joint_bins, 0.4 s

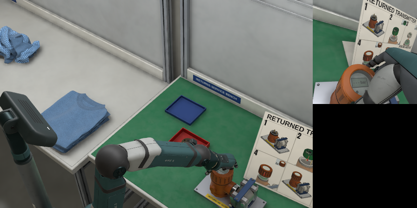R joints 18 2 125 14 21, 527 -121 151, 13 19 -97, 82 -57 0, 69, tips 15 -10 124, 16 105 124, 6 43 71. Torso joints 611. Base. Camera -387 -685 1570, 51 49 -71, 66 -75 -5

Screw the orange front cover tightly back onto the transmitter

129 129 122 140 119 175 128 129 129 128 126 129 128 128 129 128 128 128 128
